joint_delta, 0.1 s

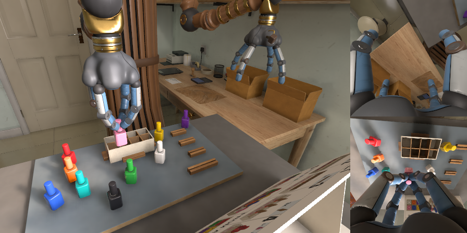R joints 10 8 5 99 -1 -106 -53, 582 -370 180, 1 -1 -100, 78 62 0, 11, tips 0 -15 179, 15 0 179, 0 15 179, -15 0 179. L joints -23 10 24 102 -4 -111 88, 599 222 218, 0 -1 -100, 0 -100 1, 195, tips 0 110 179, 110 0 179, 0 -110 179, -110 0 179. Torso joints 686. Camera 1020 -528 445, -68 54 -49, 61 79 2

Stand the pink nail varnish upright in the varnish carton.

R505467507538504490514489t500509495i484501491m500485491r514500492
